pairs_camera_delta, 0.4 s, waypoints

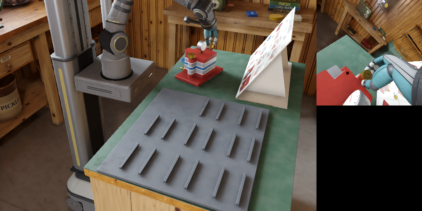R 226 -268 1380, 1 83 55, 58 -45 68, 23, tips 9 21 104, 20 56 105, 3 58 105. Base. Camera 657, -1 -84 -55

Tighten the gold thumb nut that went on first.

position x=+1 y=+0 z=+0 rotation rx=-0.1 ry=+0.6 rz=+0.4 grip=+4 thumb thumb_x=+0 thumb_y=-3 thumb_z=+0 index index_x=+0 index_y=+3 index_z=+0 middle middle_x=+0 middle_y=+3 middle_z=+0
